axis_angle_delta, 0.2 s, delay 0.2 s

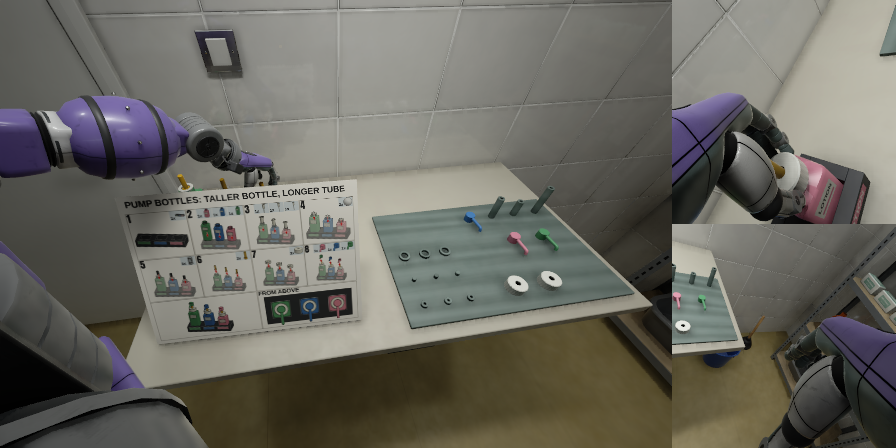R 439 -400 408, 0 0 -100, 100 0 0, 96, tips 15 -12 123, 21 106 124, 4 106 125, -13 107 122. L 443 512 128, -1 0 -100, -100 -8 1, 35, tips 15 -23 124, 23 -71 125, 6 -73 125, -10 -41 58. Base. Head 37 46. Camera 133 49 557, 56 42 -72, 60 -80 0

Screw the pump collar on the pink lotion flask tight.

right position: 0.0 0.0 0.0
left position: 0.0 0.1 -0.1; rotation: 0.00 0.00 -1.00 29.4; gripper: 2.0; thumb: 0.0 -1.4 -0.3; index: -0.1 0.8 -0.2; middle: 0.0 0.8 -0.2; ring: 0.0 -0.1 -0.1
base: 0.0 0.0 0.0
